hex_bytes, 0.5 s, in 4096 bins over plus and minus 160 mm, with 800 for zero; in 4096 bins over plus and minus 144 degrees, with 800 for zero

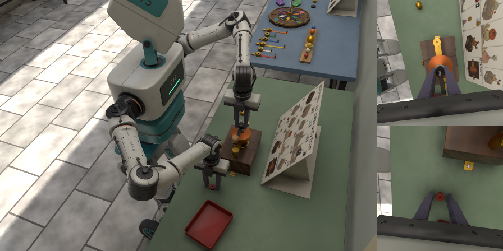R 7 1078 718, 0 100 0, 92 0 -38, 38. L 139 897 882, 2 100 6, 92 0 -38, 24. Base. Camera 1093, -6 71 71, 100 8 0

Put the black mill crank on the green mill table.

8808245ED800800800B3A89380752E800800800E48800800800
